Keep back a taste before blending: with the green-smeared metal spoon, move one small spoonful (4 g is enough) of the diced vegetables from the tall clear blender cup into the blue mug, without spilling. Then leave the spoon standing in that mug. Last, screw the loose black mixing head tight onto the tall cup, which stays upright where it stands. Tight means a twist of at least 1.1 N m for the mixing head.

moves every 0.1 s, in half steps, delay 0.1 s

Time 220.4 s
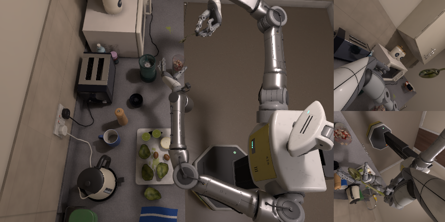C569 R543706422433514427563563455000t517542633i526556636m507555635r489547560e635717449 L520757413530517594595499469104t509510633i525388635m506387635r489387631e530743272

R503544496t493519492e498542500 L502544498e503544507
R503538496t492519492e496538499 L502540498e503540507
R503536496t492519492e496536499 L503536496e501536506
R503538496t492519492e496538499 L503536496e501538504
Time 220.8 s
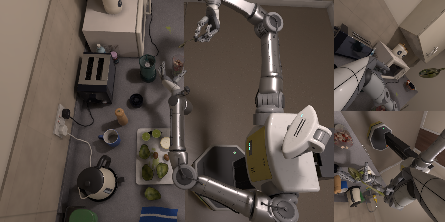C569 R543715422433514427563563455000t517542633i526555636m507555635r489547560e635726449 L520767413530517594595499469104t509510633i525388635m506387635r489387631e530752272

R503538496t492519492e496540499 L503540496e501540506
R505540497t492519492e498540500 L502542498e503542507
R504542499t492519492e498540500 L502542498e503540507
R502538498t492519492e496538499 L505538497e501538506
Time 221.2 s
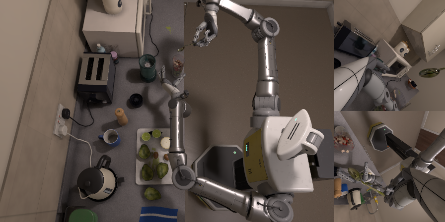C569 R543724421433514427563563455000t517542633i526555636m507555635r489547560e635735449 L520776413530517594595499469104t509510633i525388635m506387635r489387631e530761272

R503538496t492518492e496538499 L505538497e501540504
R503538494t492518492e498538500 L503538496e501540506
R503540496t492518493e498538500 L502540498e501540506
R502540498t492519493e496540499 L502540498e501540506
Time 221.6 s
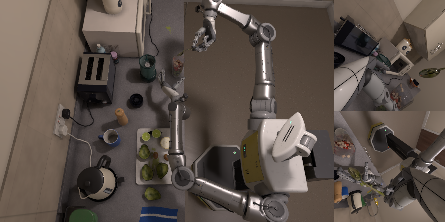C569 R543733421433514427563563455000t517542633i526555636m507555635r489547560e635744449 L520785413530517594595499469104t509510633i525388635m506387635r489387631e530770272

R504538499t492519493m500493497e496542499 L502538498e501538506
R503530496t492519493e494538499 L503530496e499530504
R503520496t492519492e494526499 L503520496e501522504
R503512496t492519492m499494496e496514499 L503512496
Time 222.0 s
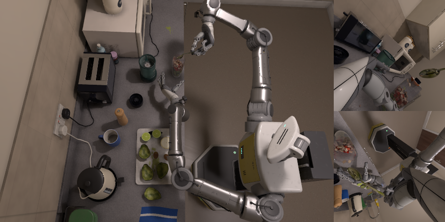C569 R543741422433514427563563455000t517542633i526555636m507555635r489547560e635753449 L520793413530517594595499469104t509510633i525388635m506387635r489387631e530778272

R505506497t492519492
Rt492519492
Rt492518493
Rt492518493 L502500498
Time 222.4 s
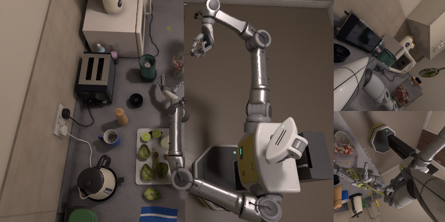C569 R544743421433514427563563455000t517542633i526555636m507555635r489547560e634755449 L520795413530517594595499469104t509510633i525388635m506387635r489387631e530780272

Rt492518493
Rt492518493
Rt492519493 L505500505
Rt492519493 L508502513
Rt492519493 L514504527
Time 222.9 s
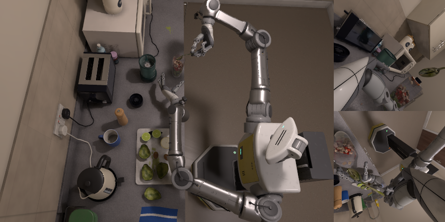C569 R543743421433514427563563455000t517542633i526555636m507555635r489547560e634755449 L521795414530517594595499469104t509510633i525388635m506387635r489387631e530781272

Rt492519492 L516506539
Rt492519492 L520506550
Rt492519492 L520508552
Rt492518493 L520508552
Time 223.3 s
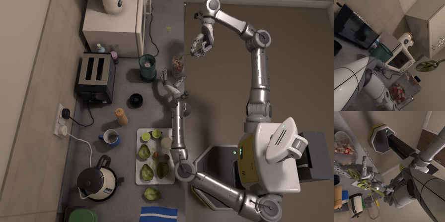C569 R543743422433514427563563455000t517542633i526555636m508555635r489547560e634755449 L524797424531517594595499469104t509510633i525388635m506387635r489387631e534781281

Rt492518493 L520508550
Rt492518493 L519506544
Rt492518493i497489496 L517506535
Rt492519492 L514504529
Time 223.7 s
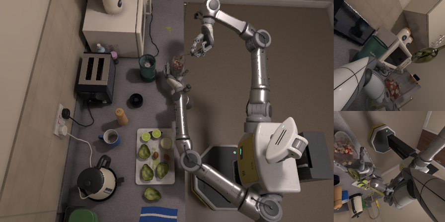C569 R544743422433514427563563455000t517542633i526555636m508555635r489547560e634755449 L528799434531517594595499469104t509510633i525388635m506387635r489387631e541781292

Rt492518492 L511502522
Rt492518492i497489495 L508502515500500502500
Rt492518492 L507500509
Rt492519492 L506498503
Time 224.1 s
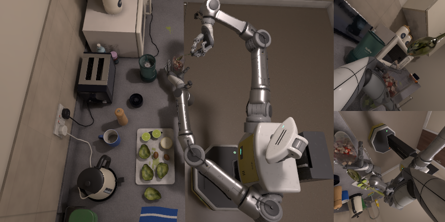C569 R544743421433514427563563455000t517542633i525555636m507555635r489547560e634755449 L529800439531518593595500468104t509510633i525388635m506387635r489387631e546780298

Rt492518492m499494497
Rt492518493 L503498496
Rt492518493
Rt492518493 Lt500499500i500501500m500501500r500501500
Rt492518493 Lt501496501i500504501m500505500r500505500
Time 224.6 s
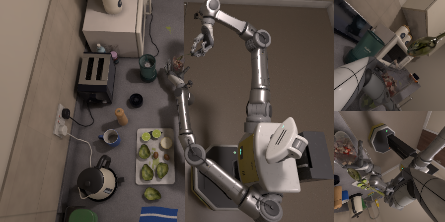C569 R544743421433514427563563455000t517542633i525555636m507555635r489547560e634755449 L529800440531518593595500469104t509510633i525388635m506387635r489387631e546780299

Rt492518493 Lt501494500i500506500
Rt492518493 Lt501494500i500506500m500505500r500505500
Rt492519493 Lt501496500i500504500m500505500r500505500
Rt492519492 Lt501495500i500505500m500505500r500505500
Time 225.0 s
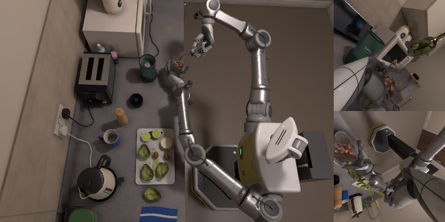C569 R544743421433514427563563455000t517542633i525555636m507555635r489547560e634755449 L529800440531518593595500469094t510504634i525395635m506392635r489392631e546780299

Rt492518492 Lt501494500i500505500m500505500r500505500
Rt492518493 Li500504500m500505500r500505500
Rt492518493 Lt501495500i500505500m500505500r500505500
Rt492518493 Lt501495500i500505500m500505500r500505500
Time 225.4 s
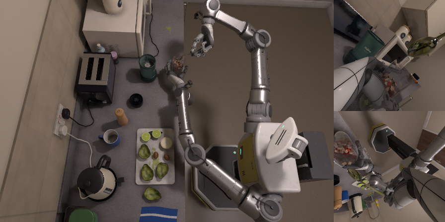C569 R544743421433514427563563455000t517542633i525555636m507555635r489547560e634755449 L529800440531518593595500469082t511497634i525400635m506399635r489399631e546780299

Rt492518493 Lt501494500i500505500m500505500r500505500
Rt492518493 Lt501495500i500505500m500505500r500505500
Rt492518493 Lt501495500i500505500m500505500r500505500
Rt492518493 Lt501495500i500505500m500505500r500505500
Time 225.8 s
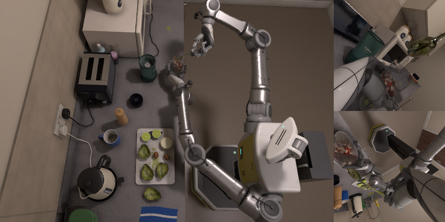C569 R544743421433514427563563455000t517542633i525555636m507555635r489547560e634755449 L529800440531518593595500469069t512491634i525406635m506405635r489405631e546780299

Rt492518493 Lt501495500i500505500m500505500r500505500
Rt492518492 Lt501496500i500505500m500505500r500505500
Rt492518492 Lt501496500i500499500m500505500r500505500
Rt492518493 Lt500497500i500501500m500501500r500505500
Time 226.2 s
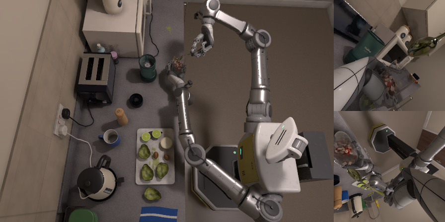C569 R543743421433514427563563455000t517542633i525555636m507555635r489547560e634755449 L529800440531518593595500469059t513486634i525412636m506411635r489411631e546780299

Rt492518493 Lt501486499i500507499m500503499r500502500
Rt492518493 Lt502477497i499513499m500506499r500503500
Rt492518493 Lt502472495i499515498m500508498r500504500
Rt492518493 Lt502473495i499515498m500508499
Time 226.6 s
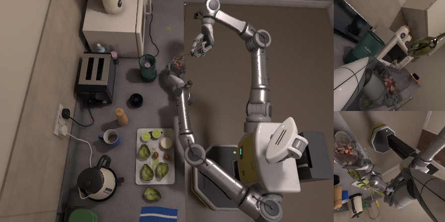C569 R544743421433514427563563455000t517542633i525555636m507555635r489547560e634755449 L529800440531518593595500469056t513485634i525413635m506412635r489412631e546780299

Rt492518493 Lt502473495i499515498m500508499
Rt492518493 Lt502473495m500509499
Rt492518493 L501496492t502473495i499515498
Rt492518493 L498494486t502473495
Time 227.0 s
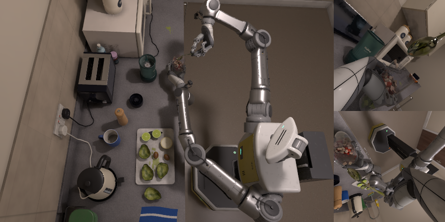C569 R544743421433514427563563455000t517542633i525555636m507555635r489547560e634755449 L529800440531518593595500469055t513484634i525414635m506413635r489412632e546780299

Rt492518493 L498494477t502473495i499516498
Rt492518493 L496496473t502473495
Rt492518493 L496498475t502472495
Rt492518493 L499498482t502472494
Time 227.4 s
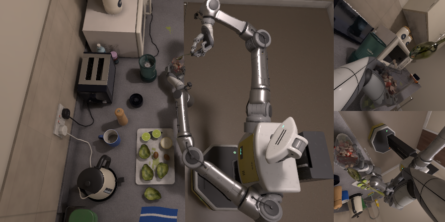C569 R543743422433514427563563455000t517542633i525555636m507555635r489547560e634755449 L528800436531518594595500469054t513484634i525414635m506413635r489412632e543781295

Rt492518493 L500500488t502472494
Rt492518493 Lt502472494m500509498
Rt492518493 Lt502472495
Rt492518493 L503500496t502473495
